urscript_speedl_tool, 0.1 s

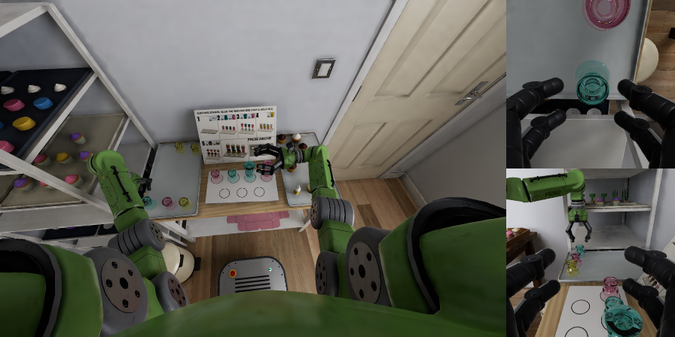R 23 576 419, -100 3 -9, -9 0 100, 66, tips 18 -41 146, 18 41 146, -18 41 146, -18 -41 146. L -500 706 314, -7 100 -1, 8 0 -100, 52, tips 19 33 147, 18 -34 147, -18 -33 147, -18 34 147. Base. Camera 816, 0 84 55, 100 0 0

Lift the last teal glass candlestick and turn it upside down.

speedl(in_tool([0.000, 0.000, 0.000, 0.00, 0.00, 0.00]), a=5) # right
rq_move(122) # right
set_thumb([0.000, 0.000, 0.000]) # right
set_index([0.000, 0.000, 0.000]) # right
set_middle([0.000, 0.000, 0.000]) # right
set_ring([0.000, 0.000, 0.000]) # right
speedl(in_tool([-0.005, 0.000, 0.051, 0.00, 0.00, 0.00]), a=5) # left
rq_move(149) # left
set_thumb([0.000, 0.000, 0.000]) # left
set_index([0.000, 0.000, 0.000]) # left
set_middle([0.000, 0.000, 0.000]) # left
set_ring([0.000, 0.000, 0.000]) # left
set_base([0.000, 0.000, 0.00])
